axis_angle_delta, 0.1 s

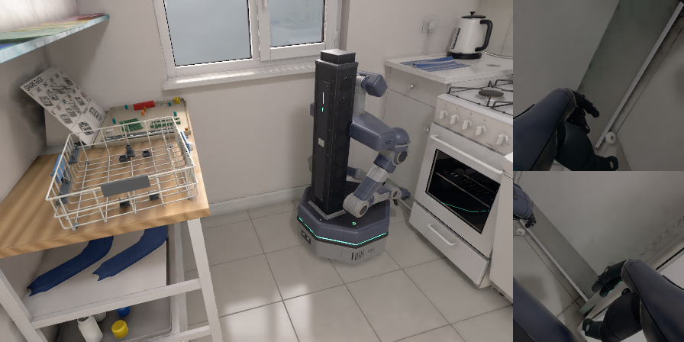R 331 -96 202, 33 9 -94, 91 24 34, 40, tips 15 19 125, 23 74 125, 6 74 125, -10 40 66, -21 39 59. L 439 187 107, 42 26 -87, -86 41 -30, 43, tips 15 -7 124, 15 -86 125, 6 -44 75, -10 -40 66, -21 -39 60. Base. Camera -1002 -1164 1328, 33 80 -50, 91 -41 -6

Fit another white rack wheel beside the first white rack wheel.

right position: 0.0 0.0 0.0; gripper: 4.0; thumb: 0.0 -0.1 0.0; ring: 0.0 0.0 0.0; little: 0.0 0.0 0.0
left position: 0.0 -0.1 -0.6; rotation: 0.78 0.04 -0.63 3.2; gripper: 3.8; thumb: 0.0 -0.3 0.0; index: 0.0 0.4 0.0; middle: 0.0 0.0 0.0; ring: 0.0 0.0 0.0; little: 0.0 0.0 0.0
base: 0.0 0.0 0.0
